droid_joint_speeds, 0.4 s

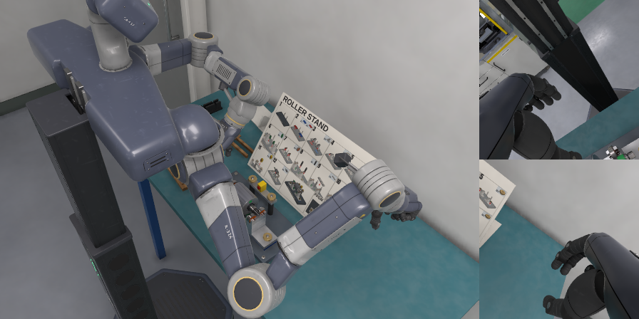R joints 97 70 -49 95 78 -94 -13, 370 -520 368, 0 0 -100, 100 0 0, 37, tips 15 21 124, 24 73 125, 6 73 125, -10 40 66, -22 39 60. L joints -5 80 -84 90 118 -97 -84, 225 -61 272, -1 4 -100, 100 -6 -1, 79, tips 15 0 124, 21 -93 126, 3 -94 126, -13 -94 121, -27 -92 108. Torso joints 735. Base. Camera -227 -776 1130, 42 56 -71, 80 -61 0

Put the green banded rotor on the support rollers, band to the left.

done
